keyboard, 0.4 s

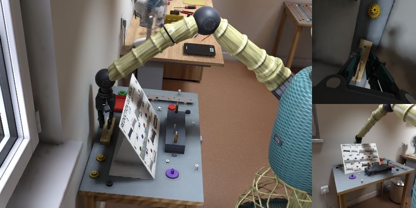R -161 1025 1360, 0 100 -1, -100 0 10, 22. Camera 1123, 4 55 83, 100 -7 0

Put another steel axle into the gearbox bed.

> f26 w1
